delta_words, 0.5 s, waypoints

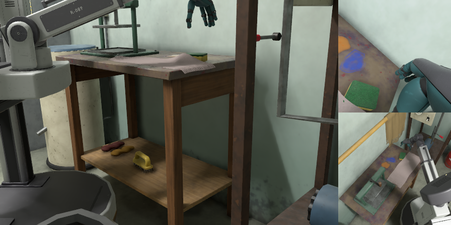R 117 28 1356, 1 100 -1, 70 0 71, 93, tips 15 -10 122, 21 103 119, 4 105 123, -13 105 119, -28 102 98. Camera 978, -1 28 96, 100 3 0

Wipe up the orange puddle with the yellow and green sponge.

R left 21 down 46 away 40 ccw 15
